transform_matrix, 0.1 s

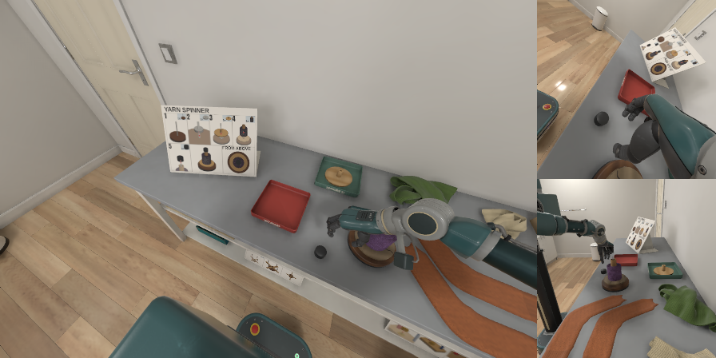R 424 -73 112, 0 0 -100, 13 99 0, 52, tips 15 13 124, 24 80 125, 6 81 125, -10 40 64, -22 39 58. Base. Camera 124 31 629, 60 29 -75, 43 -90 0
matrix: -0.992 0.128 0.001 0.424 0.128 0.992 0.005 -0.073 -0.001 0.005 -1.000 0.112; gripper: 0.052; thumb: 0.015 0.013 0.124; index: 0.024 0.080 0.125; middle: 0.006 0.081 0.125; ring: -0.010 0.040 0.064; little: -0.022 0.039 0.058
base: 0.000 0.000 0.000

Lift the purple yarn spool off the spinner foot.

matrix: -0.931 0.365 -0.003 0.454 0.365 0.931 0.004 -0.116 0.004 0.002 -1.000 0.149; thumb: 0.015 0.014 0.124; middle: 0.006 0.080 0.125; ring: -0.010 0.040 0.066; little: -0.021 0.039 0.059
